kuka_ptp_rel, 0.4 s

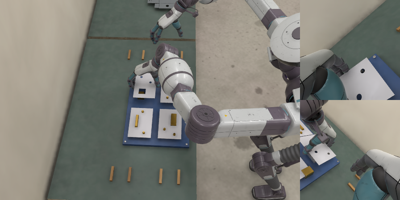R joints 136 69 -80 115 84 -74 29, 706 -295 1036, -1 -1 -100, 94 33 -1, 119, tips 21 -14 151, 30 130 154, 5 131 155. L joints 140 20 -101 96 66 -80 77, 811 -70 918, -2 12 -99, -100 1 2, 105, tips 22 5 154, 30 -120 155, 6 -120 155. Torso joints 281. Base. Camera 652 1089 2342, 7 -60 -80, -100 -7 -4

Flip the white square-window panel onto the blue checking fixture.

L: PTP_REL {A1 -1.02, A2 0.29, A3 0.30, A4 -0.57, A5 -0.20, A6 1.19, A7 -0.06}
L: GRIP(90.6)
